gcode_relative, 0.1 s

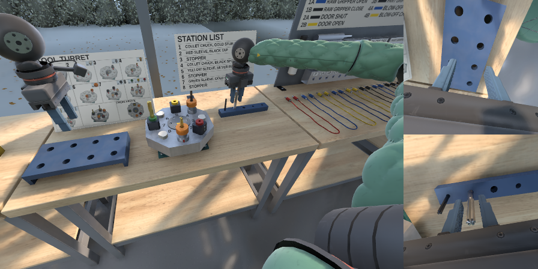R 700 -469 78, 0 0 -100, -9 -100 0, 28. L 651 152 175, 1 0 -100, -99 17 -1, 51. Base. Camera 138 -38 459, 69 -31 -66, -41 -91 0

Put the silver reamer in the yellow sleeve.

G4 P0
